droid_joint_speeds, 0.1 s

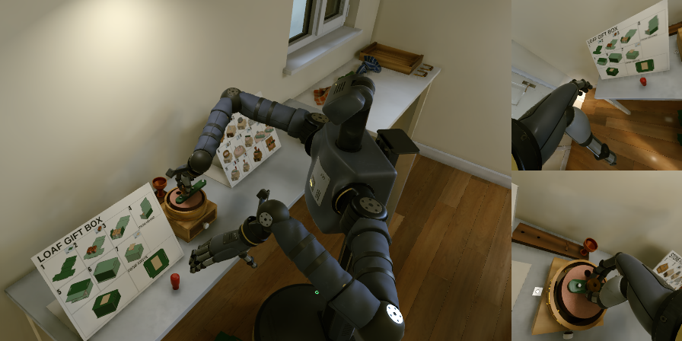R joints 98 36 -108 104 67 -102 134, 540 -225 962, 0 0 -100, 40 -92 0, 24, tips 18 25 125, 25 64 126, 6 65 125, -10 42 56, -22 42 51. L joints 99 76 -72 126 83 -82 41, 455 285 1137, 0 0 -100, -98 18 0, 96, tips 15 28 114, 21 -121 114, 4 -122 115, -13 -122 112, -29 -118 91. Torso joints 701. Base. Camera 545 941 1954, -18 -77 -61, -98 17 7

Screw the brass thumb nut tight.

[0.12, 0.72, -0.13, 0.66, -0.75, 1.18, -1.71, 0.68, -0.006, -0.018, 0.000, 0.001, 0.011, 0.001, 0.000, 0.017, 0.000, 0.000, 0.000, 0.000, 0.000, 0.000, 0.000, 0.00, -0.01, 0.00, 0.00, 0.00, -0.01, 0.01, 0.00, 0.000, 0.000, 0.000, 0.000, 0.000, 0.000, 0.000, 0.000, 0.000, 0.000, 0.000, 0.000, 0.000, 0.000, 0.000, 0.000, 0.000, 0.000, 0.00]
